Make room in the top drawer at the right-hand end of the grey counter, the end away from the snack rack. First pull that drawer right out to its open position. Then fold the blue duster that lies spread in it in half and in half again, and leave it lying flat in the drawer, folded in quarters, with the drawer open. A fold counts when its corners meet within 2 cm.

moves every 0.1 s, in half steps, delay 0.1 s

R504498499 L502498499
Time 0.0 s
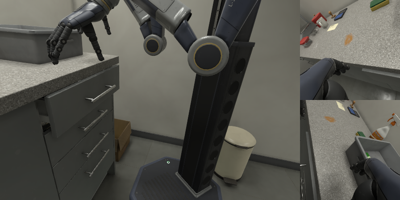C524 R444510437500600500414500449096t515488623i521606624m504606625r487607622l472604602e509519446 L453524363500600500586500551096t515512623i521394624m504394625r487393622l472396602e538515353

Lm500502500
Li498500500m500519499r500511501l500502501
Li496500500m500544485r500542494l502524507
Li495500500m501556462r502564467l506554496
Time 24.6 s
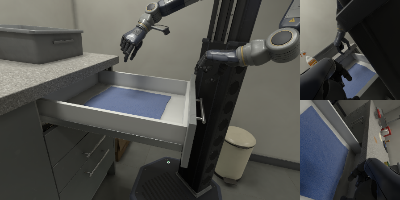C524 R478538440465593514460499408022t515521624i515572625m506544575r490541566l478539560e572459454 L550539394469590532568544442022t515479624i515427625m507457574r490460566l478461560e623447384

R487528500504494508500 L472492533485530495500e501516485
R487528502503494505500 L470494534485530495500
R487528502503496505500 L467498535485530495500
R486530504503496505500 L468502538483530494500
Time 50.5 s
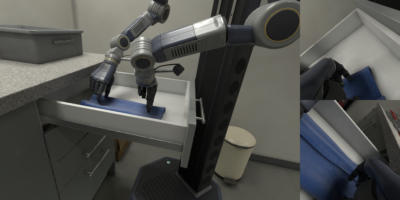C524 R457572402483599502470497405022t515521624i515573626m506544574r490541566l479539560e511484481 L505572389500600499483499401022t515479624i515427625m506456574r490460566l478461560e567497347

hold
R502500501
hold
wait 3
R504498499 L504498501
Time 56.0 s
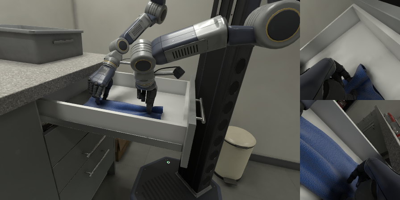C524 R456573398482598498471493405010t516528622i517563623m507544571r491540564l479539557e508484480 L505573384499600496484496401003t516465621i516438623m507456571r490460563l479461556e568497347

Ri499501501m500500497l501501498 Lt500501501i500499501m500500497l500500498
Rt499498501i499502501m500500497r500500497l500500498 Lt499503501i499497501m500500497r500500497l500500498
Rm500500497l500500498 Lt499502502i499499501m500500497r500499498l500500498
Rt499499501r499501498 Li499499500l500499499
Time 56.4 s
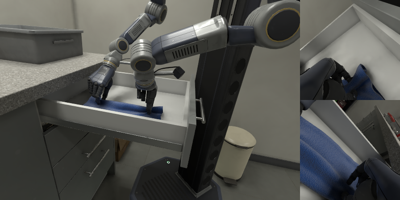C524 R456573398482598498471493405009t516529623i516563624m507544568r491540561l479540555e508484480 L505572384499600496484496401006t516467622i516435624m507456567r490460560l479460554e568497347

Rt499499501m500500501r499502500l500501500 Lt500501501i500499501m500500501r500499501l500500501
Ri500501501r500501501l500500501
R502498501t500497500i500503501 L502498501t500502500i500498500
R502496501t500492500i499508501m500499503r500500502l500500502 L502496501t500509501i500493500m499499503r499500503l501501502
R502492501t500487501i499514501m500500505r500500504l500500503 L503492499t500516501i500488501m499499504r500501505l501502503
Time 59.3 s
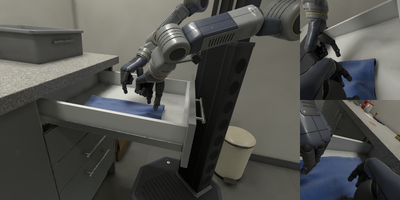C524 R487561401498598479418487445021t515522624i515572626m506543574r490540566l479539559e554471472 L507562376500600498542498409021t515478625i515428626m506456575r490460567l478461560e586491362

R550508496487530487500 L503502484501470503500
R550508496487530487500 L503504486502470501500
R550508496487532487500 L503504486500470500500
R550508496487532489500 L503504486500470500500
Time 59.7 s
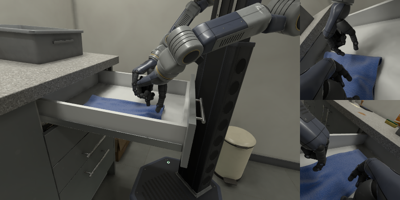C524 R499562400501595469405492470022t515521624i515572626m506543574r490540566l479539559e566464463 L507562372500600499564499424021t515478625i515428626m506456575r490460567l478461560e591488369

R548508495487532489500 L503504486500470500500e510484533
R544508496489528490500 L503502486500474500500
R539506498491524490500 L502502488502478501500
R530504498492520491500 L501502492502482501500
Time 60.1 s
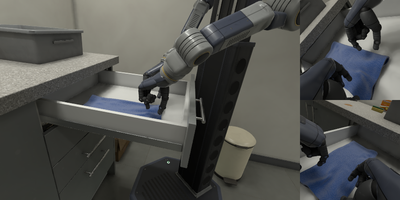C524 R509564399501592460400497492022t515521624i515573626m506543574r490540566l479539559e570460460 L508563369500600500578500438021t515478625i515428626m506456575r490460567l478461560e593485374

R522504497494514494500 L500502494500486500500
R511502499
hold
hold
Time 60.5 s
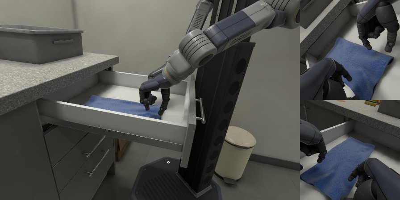C524 R512564399500590457400500499022t515521624i515572626m506543574r490540566l479539559e571459459 L508563369500600500582500443021t515478625i515428626m506456575r490460567l478461560e593484376

hold
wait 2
R496500499 L500502500
hold
R498500499500502500500
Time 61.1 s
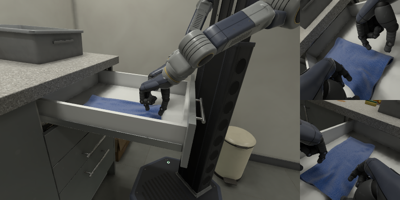C524 R512564398501590457400500498022t515521624i515572626m506543574r490540566l479539559e571459459 L508564369500600500582500443021t515478625i515428626m506456575r490460567l478461560e593484376

hold
hold
R500514494 L501512498
R500528487 L501526498
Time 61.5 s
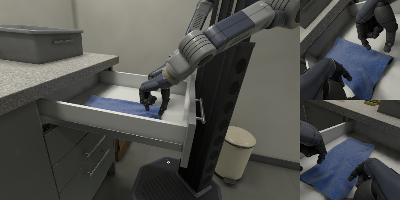C524 R512564398500591457400500499022t515521624i515573626m506543574r490540566l479539559e571459458 L508564369500600500582500443021t515478625i515428626m506456575r490460567l478461560e593484376

R499532483 L499534497
R499532483 L499534497
R499528485 L501528498
R499522489e483522501 L500522500
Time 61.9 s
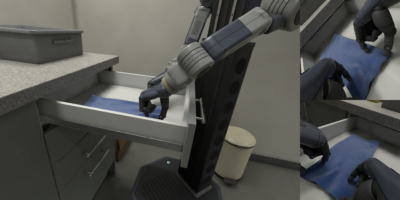C524 R512571395500590457400500499022t515521624i515573626m506543574r490540566l479539559e568465456 L508571368500600500582500443021t515478625i515428626m506456575r490460567l478461560e592486374

R500512494 L500512500
R501504498
hold
hold
L500502500
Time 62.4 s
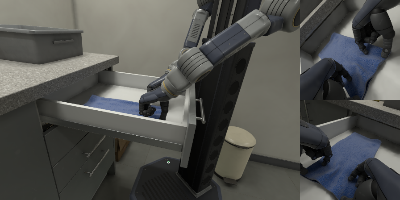C524 R511574394500590457400500499022t515521624i515573626m506543574r490540566l479539559e566468456 L508573368500600500582500443021t515478625i515428626m506456575r490460567l478461560e591486373

R500504500 L500504500t499501500
L500504500
Ri500500499 L500504500
Rt500499500 L500506500
hold
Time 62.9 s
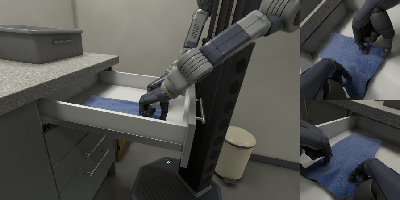C524 R511574394500590457400500499022t515521624i515573625m506543574r490540566l479539559e566468456 L508574368500600500582500443021t515479624i515428625m506456575r490460567l478461560e591486373

R501502498t500499500i499500500 Lt500501500
Rt500501500 Li500499500
Rt500507499i500495500m500500499r500501499l500500499
Rt501513497i502489498m500500497r500500497l500500497
Rt501515497i502486497l501500497
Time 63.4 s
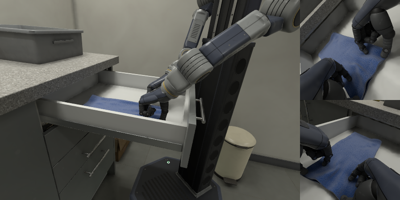C524 R512574394500590457400500499018t516524624i515571625m506543573r490540565l479539559e566468456 L508574368500600500582500443022t515479624i515428625m506456575r490460567l478461560e591486373

Rt500508499i501492499m500500497r500500497
Rt500512497i501488497m500500497r500500497l501501498 Lt500496500i500504500
Rt502524491i503477491m500500497l500500498 Lt500495500
Rt503531485i505469485m500500497r500500497l500500498 Li500504500
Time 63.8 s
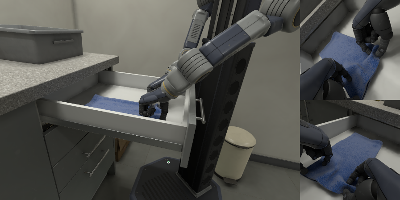C524 R512574394500591457400500499000t516538621i516559623m507543569r491540561l479540555e565468455 L508574368500600500582500443019t515477624i515430625m506457575r490460567l478461560e591486373

Rt504530485i506471485m500500497r499500497l500500498 Lt500495500i500505500
Rt504530484i506470484m500500497l500501498 Lt500496500i500505500
Rt504531484m500500497r500501498l500501498 Lt500496500i500505500
Rt504532483i506468483m500501498r500501498l500501498 Lt500496500i500505500
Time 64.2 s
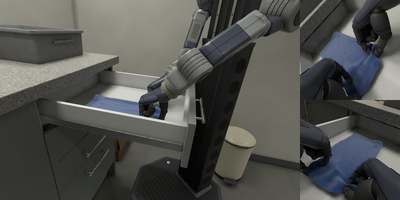C524 R512574394500591457400500499000t516539622i516558623m507543565r490540558l479540553e566468455 L508574368500600500582500443013t515473624i515434626m506457575r490460567l478461560e591486373

Rm500501498 Lt500495500i500506500
Rt504532483i507467482r500501499l500501499
Rt504533482i507466481m500501499l500501499 Lt500495500i501506500
Rt504534482r500501499 Lt500495500i501507500
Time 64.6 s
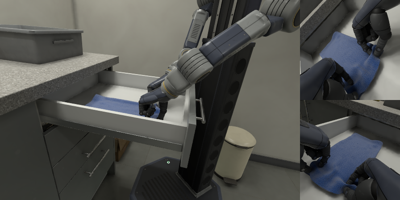C524 R512574394500590457400500499000t516539622i516558624m507544563r490541557l478541551e566468455 L508574368500600500582500443006t515469625i515438626m506457575r490460567l478461560e591486373

R500502500r499501499 Lt500495500i501507500
Rt504535481i507466480r499501499 Lt500494500i501508500
Rr499502499 Lt500494500i501509499
L502506501t500493499i500504499
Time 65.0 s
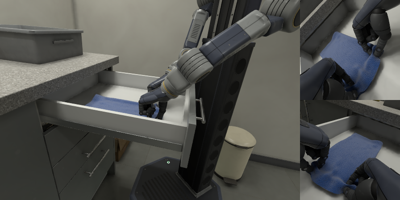C524 R512574394500590457400500499000t516539623i516558624m507545563r490542556l478542551e566468456 L508573368500600500582500443001t515466625i516443627m506457575r490460567l478461560e591486373

Rr500501500
Lt501482494i503519493m500500498r500500498l500500499
L502506501500500500500t504467486i507533484m500500497r500500497l501500497
Lt506456475i510543472m500500497
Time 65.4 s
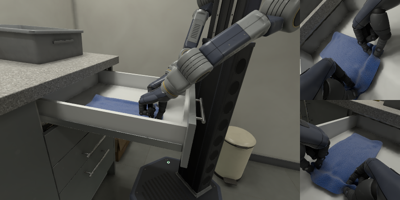C524 R512574394500590457400500499000t516539623i516558624m507545563r490543556l478542551e566468456 L508573368500600500582500443000t515465626i516447626m506456574r490460566l478461559e591486373

Lt506456475m500500497r500500497
Lm500500497r500500497l501500497
Re487508519 Lm500500497
Re478514533 Lm500500497r500500497
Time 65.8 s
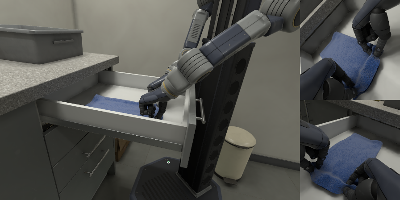C524 R512574394500590457400500499000t516539623i516558624m507545563r490543556l478542551e566468456 L508574368500600500582500443000t515463625i516447626m506456570r490460562l479461556e591486373

Re473516535 Lm500500497r500500497l500500498
Re470516534 Lm500500497l500500498
R497502501e465516535 Lm500500497r500499497l500500498
Re463518536 Lm500500497l500499498
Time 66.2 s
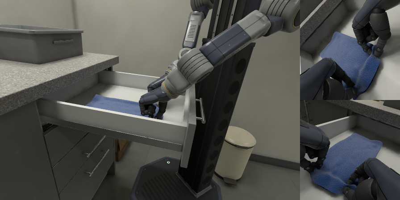C524 R512574394500590457400500499000t516539623i516558624m507545563r490543556l478542551e558471465 L508574368499600500582501443000t515463625i516447626m506456566r491460559l479461553e591486373

Re459520535
Re452522535 Lm500499498r499499499
Re447522533 Ll500499499
Rt504535480e442522529 Lr499499499
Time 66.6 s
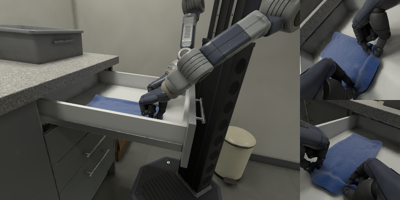C524 R512574394500590457400500499000t516539623i516558624m507545563r490543556l478542551e548476472 L508574368499600500582501443000t515463625i516447626m506455563r490459557l479460552e591487373

Re439522524 Lr500498499l500499499
R497496501e456514519 L500498500
R497484501e487500514 L500486500
R500468500e508484515 L500470500
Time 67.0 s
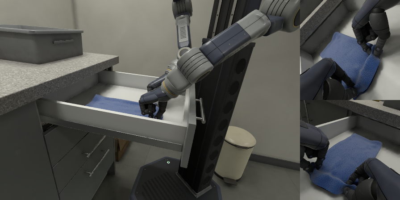C524 R511572394501590457400500499000t516539623i516558624m507545563r490543556l478542551e540478477 L508572368500600500582500443000t515463625i516447626m506455563r490457556l478459551e591486374

R502452501i507465479 L503452499
R500440500 L503440499
R500436500 L500436500
R500438500 L500438500
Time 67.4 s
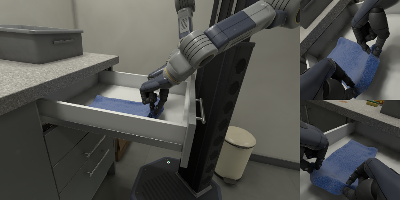C524 R512562394501591457400500499000t516539623i516558624m507545563r490543556l478542551e543473480 L508562368500600500582500443000t515463625i516446626m506455563r490457556l478459551e594484376

R498444499e513474519 L499444497
R498456499e505482516 L498456499
R500466500 L498466499
R500478500 L501480498
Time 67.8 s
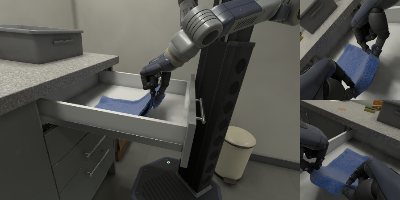C524 R511550394501591457400500499000t516539623i516558624m507545563r490543556l478542551e547467485 L508550368500600500582500443000t515463625i516446626m506455563r490457556l478459551e596481378

hold
hold
L500500500
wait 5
R498500499 L498500499
R486500504 L484500503
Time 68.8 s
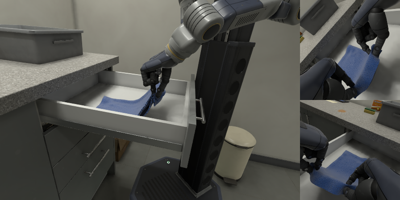C524 R511549394500590457400500499000t516539623i516558624m507545563r490543556l478542551e547466485 L508549368500600500582500443000t515463625i516446626m506455563r490457556l478459551e597481379

R468498506501500503500 L466500506499500502500
R450498511503500505500 L446498509501500504500
R434500514501500504500 L432500513503500505500
R427506516501500504500 L426506513503500505500
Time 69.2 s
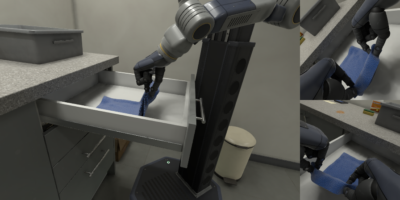C524 R505549395499591458400498499000t516539623i516558624m507545563r490543556l478542551e547466485 L501548370498600500582502443000t515463625i516446626m506455563r490457556l478459551e593485376

R427512516502500507500 L425510515502500507500
R429518516502500507500e478520497 L425516515502500507500
R434526516503500505500 L428524514502498507500
R439536513501500504500 L434536514
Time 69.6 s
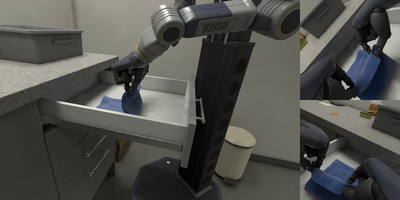C524 R489551399495591459400494499000t516539623i516558624m507545563r490543556l478542551e543469485 L485551373495600502582505443000t515462625i516446626m506455563r490457556l478459551e582492366

R446546511501500504500 L443546512501500504500
R457548509 L455550508503500505500
R468546508501500503500 L466548507503500505500
R477536507 L475538506501500504500
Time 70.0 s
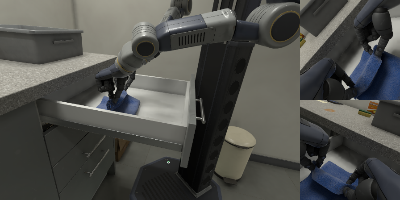C524 R476562401493591459400492498000t516540623i516558624m507545563r490543556l478542551e538477480 L471562376492600502582508443000t515462625i516446626m506455563r490457556l478459551e569497349

R484526505501502503500 L482526504
R493514502 L491514503
R499504502
hold
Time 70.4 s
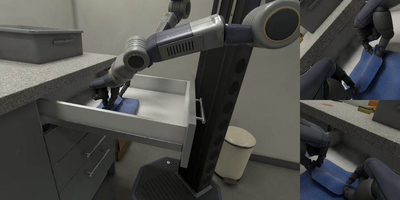C524 R472567402492591459400490499000t516540623i516558624m507545563r490543556l478542551e537479478 L467567376491600502582509443000t515462625i516446626m506455563r490457556l478459551e565497344

hold
hold
hold
R504498501
hold
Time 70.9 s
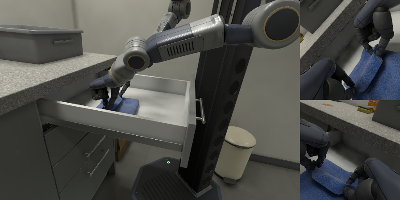C524 R472567402491591460400490499000t516540623i516558624m507545563r490543556l478542551e537479478 L467567377490599503582510443000t515462625i516446626m506455563r490457556l478459551e565497344

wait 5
Rt504535481
Rt503530485i506469484m500500501r500499501l500500501 Lt505464481i508538478m500500501r500500501l500500501
Rt501510495i502487494m500499505r500498503l501498503 Lt502486493i503515492m500501505r500500503l500500503
Rt499488501i499508500m500499509r500499505l501498505 Lt500509499i499489499m500502508r500502507l501502507
Rt499482502i499514501m499499509r500498508l501498508 Lt500517500i499479500m500500506r500502508l501502505
Rt499480502i499516501 Lt500519501i499480499m500500504r500502506l500501503
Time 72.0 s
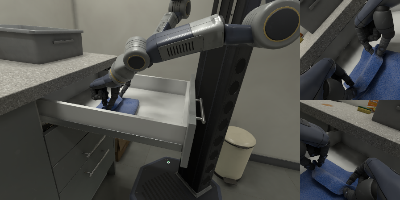C524 R473567402491591460400490499000t516537623i516559624m507544567r490542559l478540553e537479478 L467567377490599503582510443000t515463624i516444626m506457567r490458559l478459554e565497344

Rm500500503 Li499487499m500500502r500501503l500500502
Rt500496500i500503500m500500502r500500502l500500501 Lt500504500i500498499m500500502r500500502
Ri500499500 Lt500499500i500502500m500500503r500500501l501501502
Rt500502500 L502498501l500500501
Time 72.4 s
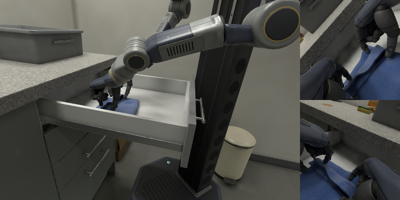C524 R473567402491591460400490499024t515520624i515574625m506543574r490540566l478539560e537479478 L467567377490599503582510443024t515480624i515426625m506456572r490460566l479461558e565497344

Ll500500501
R499498504501500503500 L497502501501500503500l500500501
R494500511501500504500 L489506502503500505500
R485502518501500509500 L480506504501500509500
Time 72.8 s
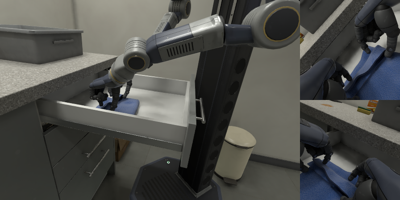C524 R472567403490591460401489499023t515521625i515573625m506543574r490540566l478539560e537479478 L466567377489599503582511443022t515479625i515427625m506457574r490460566l478461559e564497344

R475502519504498514500 L468504506502500513500
R466502514505500516500 L463502509504500514500
R461500510504500518500 L461500508506500515500
R461498508504500518500 L461496508505500516500
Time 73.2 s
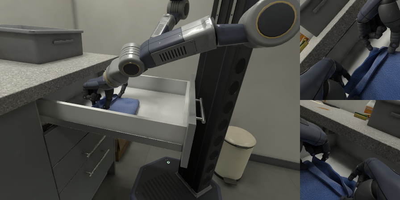C524 R464567407480591463403477498023t515521625i515573625m506543574r490540566l478539560e534480479 L457568379479598506580521444022t515479625i515427625m506457574r490460566l479461560e557496338

R461494508504500518500 L461490508503500516500
R464484507503500516500 L468480508504500514500
R470474507504500514500 L473472506502500511500
R486462504502502511500e506492508 L486460504502500507500
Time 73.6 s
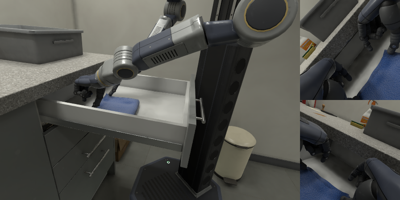C524 R456565408470589465406467497023t515521625i515573625m506543574r490540566l478539560e532481478 L450565380470595508578529444022t515479625i515427625m506457574r490460566l479461560e552495335

R504452501501502504500e519482513 L506446502
R515450505500504494500 L522436491
R520454515501510485500 L530428479
R523464520502514482500 L539428467
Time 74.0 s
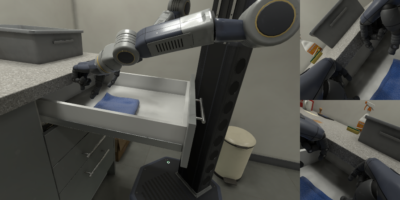C524 R457555410469589467405467500023t515521625i515573625m506543574r490540566l478539560e537478480 L451553379468594509577531444022t515479625i515427625m506457574r490460566l479461560e558496339

R520474522501516479500 L541432459
R518480521501516479500 L541440459500500500500
R514484520500514481500 L536448462
R511490516501510484500 L530460468
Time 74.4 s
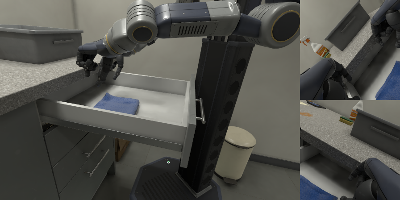C524 R462549415481594470402484512023t515521625i515573625m506543574r490540566l478539560e546472479 L461537369467594509577532445022t515479625i515427625m506457574r490460566l479461560e572496355

R510492514502508488500 L523470476
R508494509500506494500 L515482486
L508492494
hold
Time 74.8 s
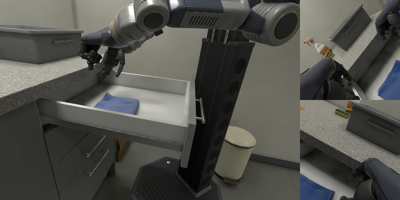C524 R463548417485595471402490516023t515521625i515573625m506543574r490540566l478539560e545471481 L464533366467594508577532445022t515479625i515427625m506457574r490460566l479461560e574495359

hold
L499502502
L499512508498500493500
L497526516496498486500
L494540525495496477500
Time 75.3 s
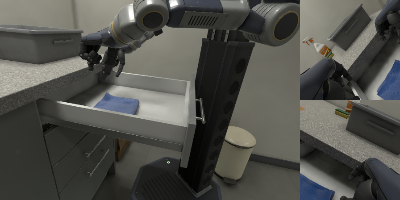C524 R463548417485595471402489516023t515521625i515573625m506543574r490540566l478539560e545471481 L464534367470595508578530445022t515479625i515427625m506457574r490460566l479461560e574495358

L493552533494496473500
L494560538493496470500
L494564536493494470500
L495564528494494479500e442494440
